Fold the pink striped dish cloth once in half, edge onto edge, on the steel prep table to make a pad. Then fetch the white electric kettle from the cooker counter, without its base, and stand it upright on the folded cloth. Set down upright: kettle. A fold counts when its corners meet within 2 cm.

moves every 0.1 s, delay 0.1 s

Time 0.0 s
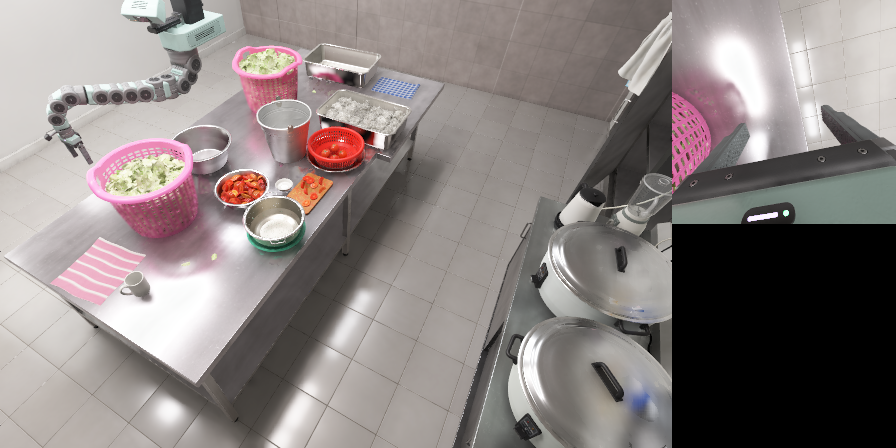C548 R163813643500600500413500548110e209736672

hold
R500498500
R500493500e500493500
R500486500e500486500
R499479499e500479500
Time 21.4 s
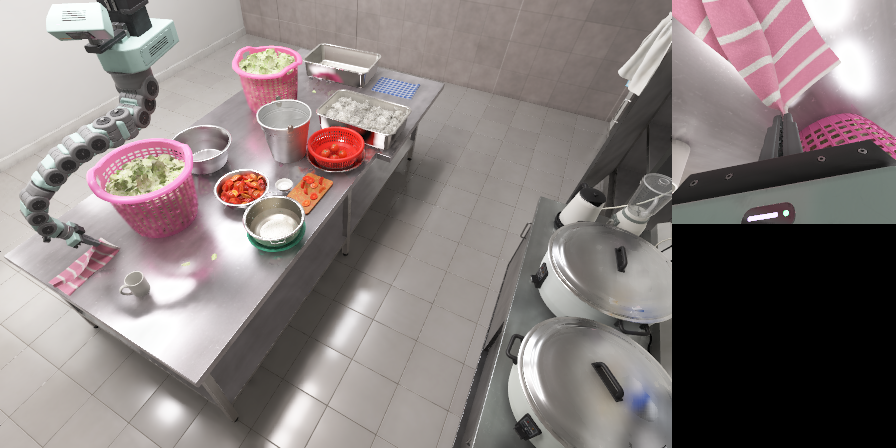C548 R218841526527589535441487579002e225734525

R477518532493486491500
R480529531491486493500
R483534529491488495500
R487532521493492498500
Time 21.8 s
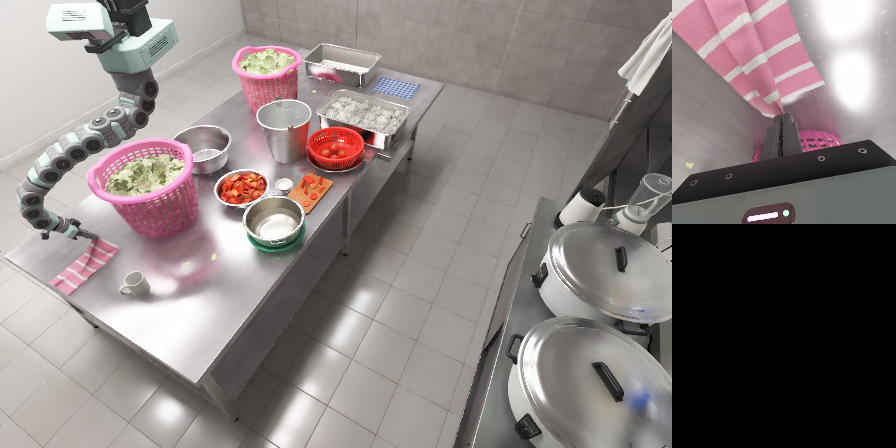C548 R209848538532589533425502566002e214740535

R491523513495495500500
R496512506497497500500
hold
hold
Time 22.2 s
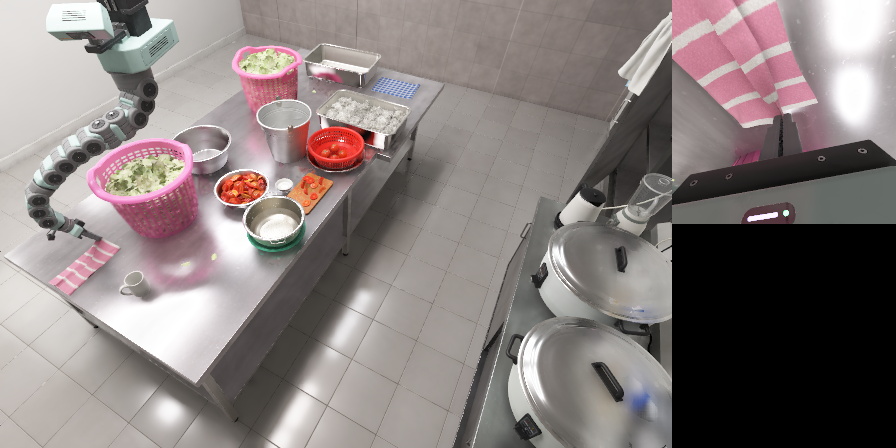C548 R205858545532590529420509559002e211748541

R501500499
hold
hold
hold
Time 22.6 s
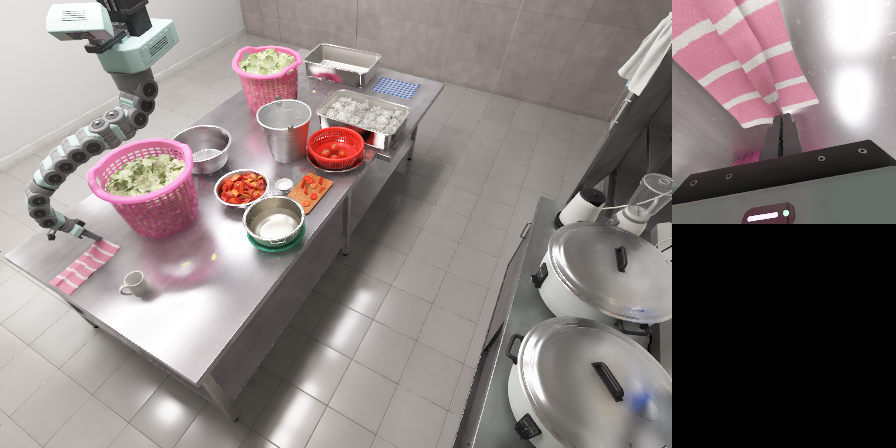C548 R205858545532590529420509559002e211748541

R497506504498499501500
R494513508496498501500
R492517511496497501500
R492518511495497501500
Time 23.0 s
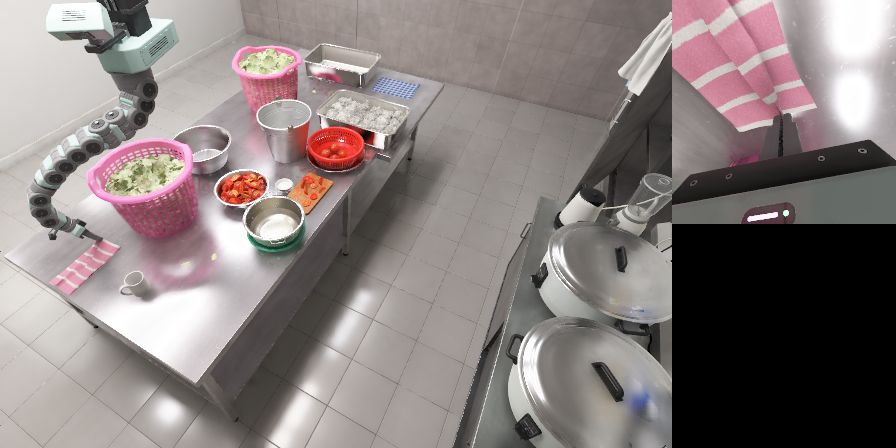C548 R203861547531591527418511557002e210749543

R493516509495497501500
R494512507496498501521
R496506503
hold
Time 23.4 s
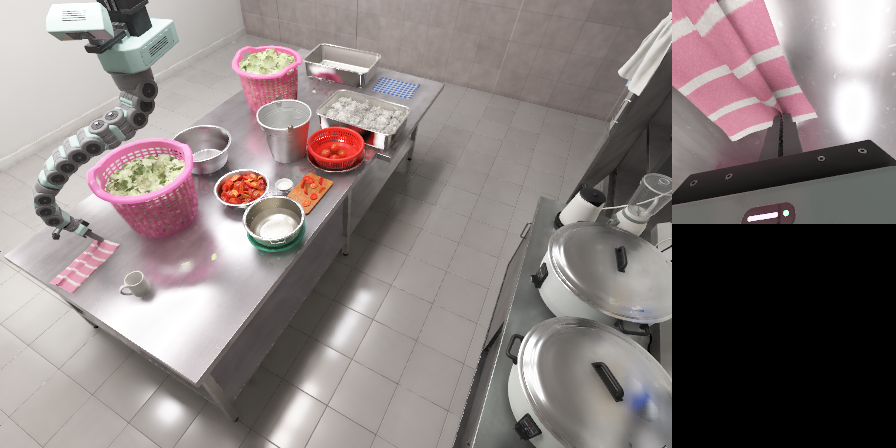C548 R201867550529593523416513553003e208753548

hold
hold
hold
R500498500
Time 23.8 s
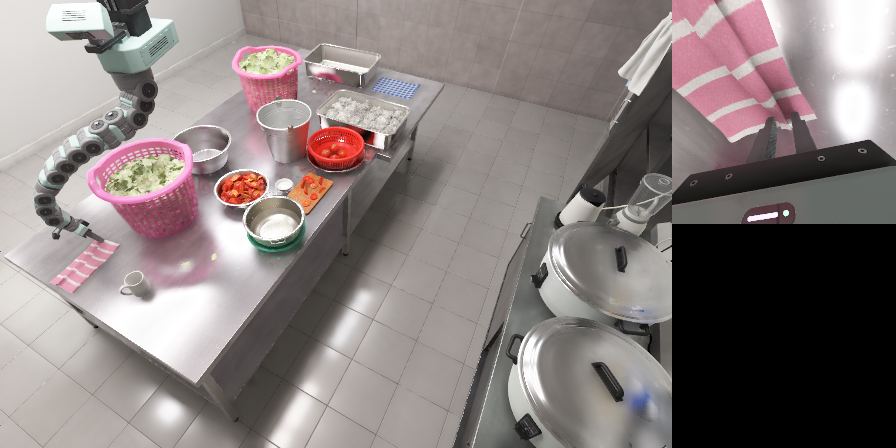C548 R200868550529593523416513553023e208753548

R499487500501499498500
R498475499502499497497
R497466489502498497500
R500465478502497498500
